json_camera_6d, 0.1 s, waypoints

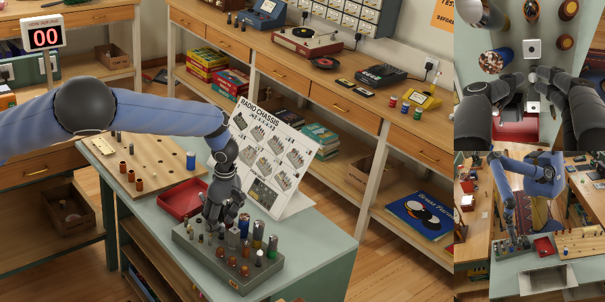R -8 215 1561, -1 82 57, -78 35 -52, 17, tips 0 -19 176, 15 20 177, -15 20 177. Base. Camera 1127, 6 -84 -53
{"arm": {"position": [-0.008, 0.215, 1.561], "rotation": [0.622, 0.453, -0.639, -0.783, 0.347, -0.517], "gripper": 0.017, "thumb": [0.000, -0.019, 0.176], "index": [0.015, 0.020, 0.177], "middle": [-0.015, 0.020, 0.177]}, "base": [0.000, 0.000, 0.000]}

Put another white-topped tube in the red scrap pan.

{"arm": {"position": [-0.009, 0.225, 1.568], "rotation": [0.622, 0.445, -0.644, -0.783, 0.348, -0.516], "gripper": 0.017, "thumb": [0.000, -0.021, 0.177], "index": [0.015, 0.020, 0.178], "middle": [-0.015, 0.020, 0.178]}, "base": [0.000, 0.000, 0.001]}
